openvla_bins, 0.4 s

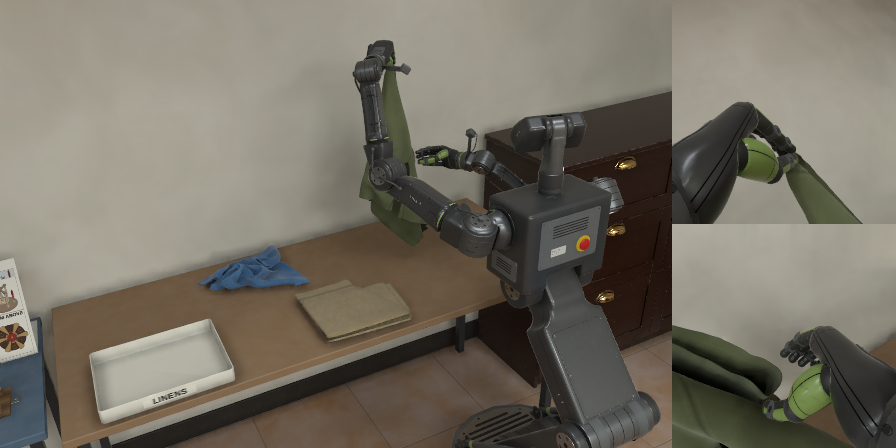R 292 -230 2186, -98 17 11, 3 -45 89, 64, tips 15 7 125, 21 86 126, 4 86 125, -13 87 121, -28 89 109. L 173 -506 1981, 28 14 95, -12 99 -11, 0, tips 18 -37 124, 21 -50 126, 7 -47 125, -13 -47 121, -28 -49 109. Base. Camera 1166, -6 -89 -45

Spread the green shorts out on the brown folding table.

108 131 129 128 128 128 171 128 128 128 128 128 128 128 128 128 128 128 128 128 128 128 128 128 128 128 128 128 0 128 128 128 128 128 128 128 128 128 128 128 128 128 128 128 128 128 128
